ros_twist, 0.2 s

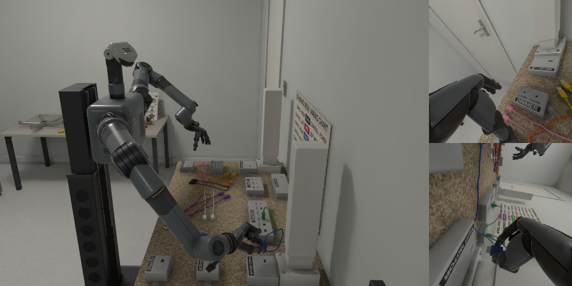R 627 -433 102, 89 9 -44, 2 97 23, 5, tips 18 31 123, 25 59 125, 6 45 63, -14 43 57. L 370 411 148, 10 -6 -99, -56 -83 -1, 96, tips 17 13 122, 29 -106 123, 6 -107 125, -18 -107 121. Base. Camera 497 -1399 808, -3 94 -34, 100 3 0

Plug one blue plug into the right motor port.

right_twist: {linear: {x: 0.010, y: -0.005, z: -0.068}, angular: {x: 0.00, y: 0.00, z: 0.00}}
right_gripper: {position: 0.000}
right_thumb: {thumb_x: -0.007, thumb_y: -0.056, thumb_z: 0.030}
right_index: {index_x: 0.000, index_y: 0.050, index_z: 0.035}
right_middle: {middle_x: 0.000, middle_y: 0.000, middle_z: -0.005}
right_ring: {ring_x: 0.000, ring_y: 0.000, ring_z: -0.005}
left_twist: {linear: {x: 0.000, y: 0.000, z: 0.000}, angular: {x: 0.00, y: 0.00, z: 0.00}}
left_gripper: {position: 0.096}
left_thumb: {thumb_x: 0.000, thumb_y: 0.000, thumb_z: 0.000}
left_index: {index_x: 0.000, index_y: 0.000, index_z: 0.000}
left_middle: {middle_x: 0.000, middle_y: 0.000, middle_z: 0.000}
left_ring: {ring_x: 0.000, ring_y: 0.000, ring_z: 0.000}
cmd_vel: {linear: {x: 0.000, y: 0.000}, angular: {z: 0.00}}
